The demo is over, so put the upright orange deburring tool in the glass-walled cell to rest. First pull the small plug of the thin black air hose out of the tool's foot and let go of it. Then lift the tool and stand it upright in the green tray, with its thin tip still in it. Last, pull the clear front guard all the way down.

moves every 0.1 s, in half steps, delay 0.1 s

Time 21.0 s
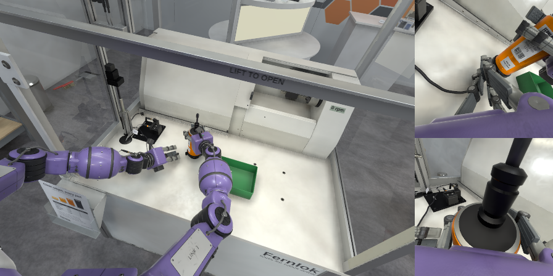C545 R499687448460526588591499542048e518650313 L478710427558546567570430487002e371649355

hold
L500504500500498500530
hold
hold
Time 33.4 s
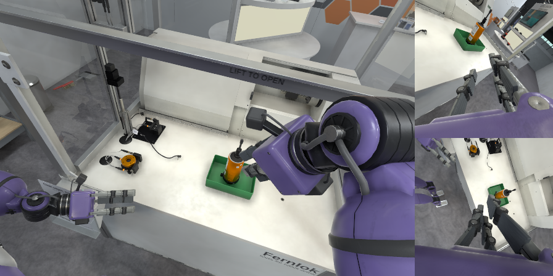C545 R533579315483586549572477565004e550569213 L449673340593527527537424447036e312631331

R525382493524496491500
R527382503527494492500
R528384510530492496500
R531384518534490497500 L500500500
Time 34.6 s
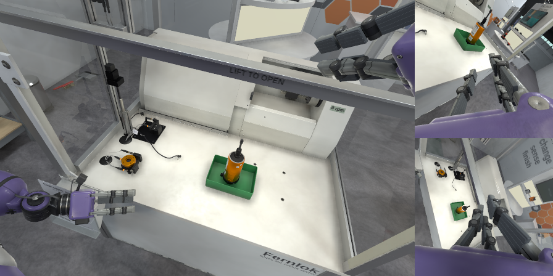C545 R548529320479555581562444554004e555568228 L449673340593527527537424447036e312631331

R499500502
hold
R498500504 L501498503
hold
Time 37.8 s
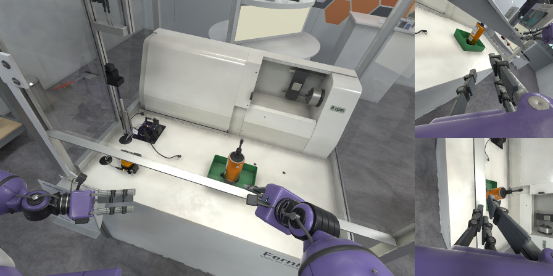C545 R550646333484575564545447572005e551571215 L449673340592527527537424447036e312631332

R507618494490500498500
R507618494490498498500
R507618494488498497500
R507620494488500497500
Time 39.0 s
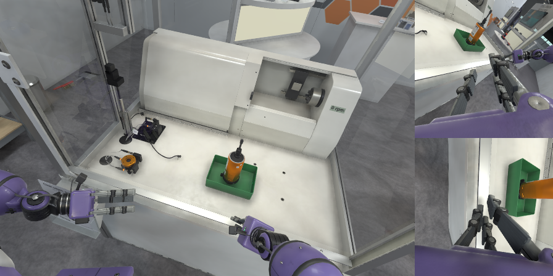C545 R551697333486582556540453579004e562586240 L449672340593526527537424447036e312630331

R504524495
R504522495
R504520495
R504520495
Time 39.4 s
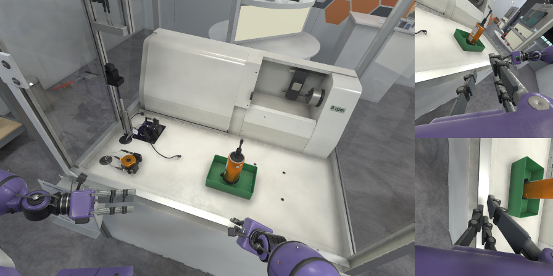C545 R551700333486582556540453579005e563588242 L449672340593526527537424447036e312631331

R504518495
R504516495
R504516495
R504516495
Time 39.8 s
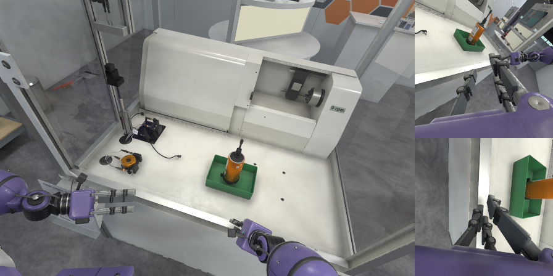C545 R551702333486582556540453579005e563589242 L449672340593526527537424447036e312631331

R504518495
R504522495
R504524495
R504526495 L504502502500500500500
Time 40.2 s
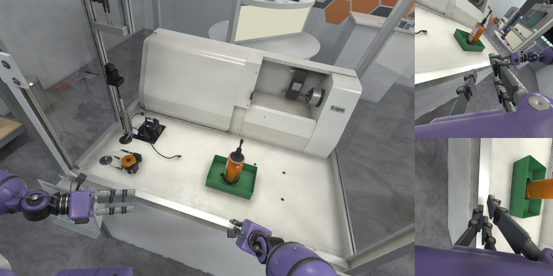C545 R551702333486581557540452578005e563589243 L449672340593526527537424447036e312631331

hold
L506500502
hold
R503520493495502502540
R499498482495502502540
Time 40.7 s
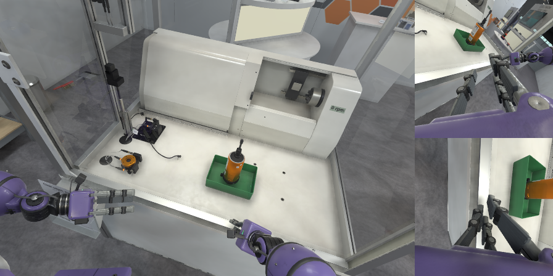C545 R551702333486581557540452578005e563589243 L448673340593526527537424447036e312631331

R495470465495502502540
R490446452498502504540
R485440444501500503540
R485450444500500500529
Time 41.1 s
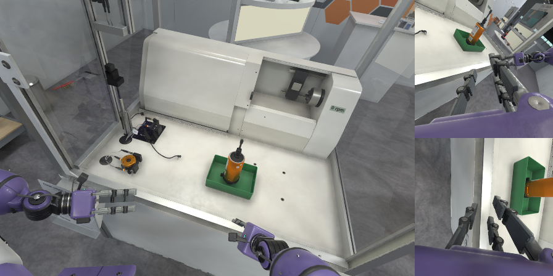C545 R550694325486582555541454579045e560580231 L449672340593526527537424447036e312631331

R489460450
R492470457499498502500
R495478467
R495488482
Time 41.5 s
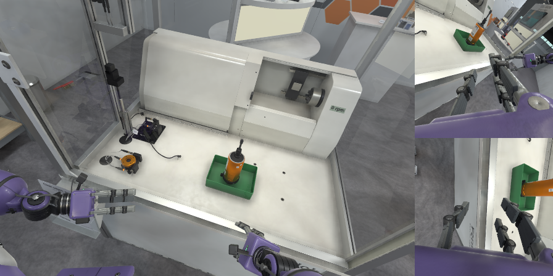C545 R548686314486582555540454579070e555574221 L449672340593526527537424447036e312631331

hold
hold
hold
hold
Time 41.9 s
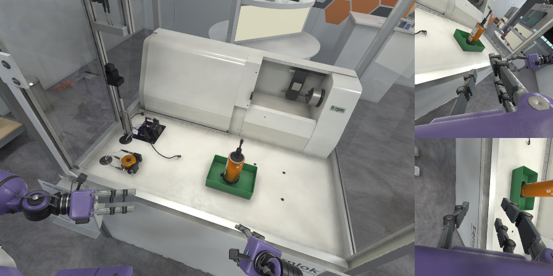C545 R548685313486582555540454579070e554573220 L449672340593526527537424447036e312631331

hold
R501502498
R501502498
hold
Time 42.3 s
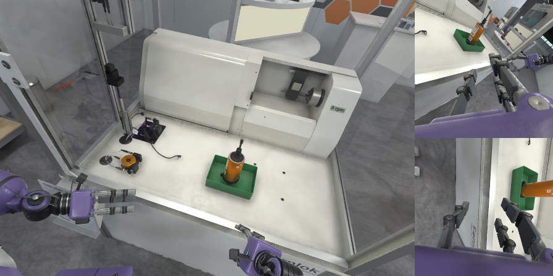C545 R548685312486582555540454579070e554573220 L449672340593526527537424447036e312631331

hold
hold
hold
hold
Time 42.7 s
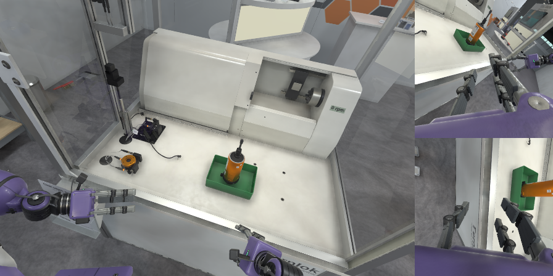C545 R548685312486582555540454579070e554573220 L449672340593526527537424447036e312631331

hold
hold
hold
hold
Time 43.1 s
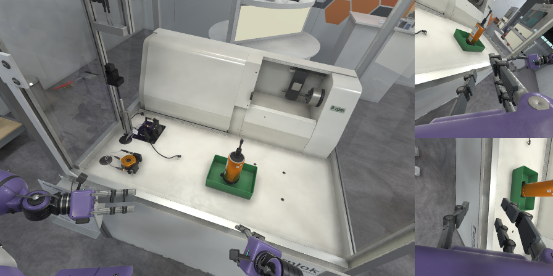C545 R548685312486582555540454579070e554573220 L449672340593526527537424447036e312631331

done
